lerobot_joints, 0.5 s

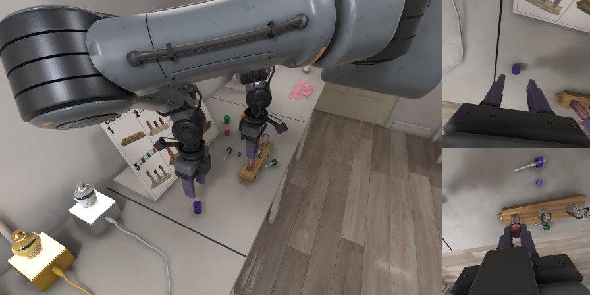R joints 85 -5 -123 112 -61 -16 -156, 242 24 907, 0 0 -100, 0 -100 0, 20. L joints 86 50 -124 122 -58 -21 -23, 323 246 913, 0 0 -100, 1 -100 0, 46. Torso joints 616. Camera 46 624 1440, 35 -68 -64, -89 -46 0
{"right_j1.pos": 84.8, "right_j2.pos": -5.3, "right_j3.pos": -123.1, "right_j4.pos": 111.7, "right_j5.pos": -60.9, "right_j6.pos": -16.3, "right_j7.pos": -155.5, "right_grip.pos": 21, "left_j1.pos": 85.8, "left_j2.pos": 50.1, "left_j3.pos": -123.9, "left_j4.pos": 122.0, "left_j5.pos": -58.4, "left_j6.pos": -21.0, "left_j7.pos": -23.0, "left_grip.pos": 49, "t1.pos": 616.1}

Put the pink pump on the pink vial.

{"right_j1.pos": 84.2, "right_j2.pos": -5.6, "right_j3.pos": -123.7, "right_j4.pos": 111.0, "right_j5.pos": -60.5, "right_j6.pos": -16.7, "right_j7.pos": -155.9, "right_grip.pos": 16, "left_j1.pos": 85.8, "left_j2.pos": 50.1, "left_j3.pos": -123.9, "left_j4.pos": 122.0, "left_j5.pos": -58.4, "left_j6.pos": -21.0, "left_j7.pos": -23.0, "left_grip.pos": 49, "t1.pos": 615.8}
